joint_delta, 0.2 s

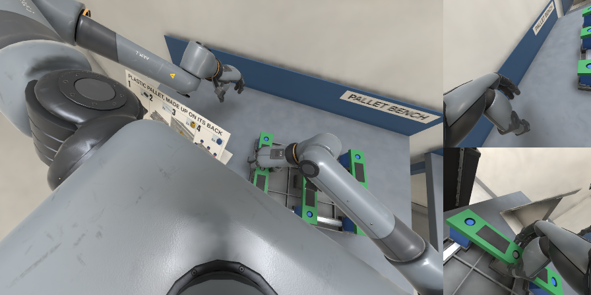R joints 28 45 -63 127 68 -65 -41, 310 8 100, -1 0 -100, -40 91 0, 42, tips 16 17 123, 26 75 125, 6 75 125, -13 42 56. L joints 54 99 -95 134 17 -30 77, 461 259 173, 1 0 -100, -96 29 -1, 60, tips 16 -8 124, 27 -85 125, 6 -85 125, -13 -40 66. Torso joints 779. Base. Head 36 68. Camera 96 34 689, 30 22 -93, 59 -81 0

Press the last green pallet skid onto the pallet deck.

R498496494490496505494485t503530492i499484496m500485496r500500500 L501499500498503501498500t500500500i500500500m500500500r500500500 B500500500
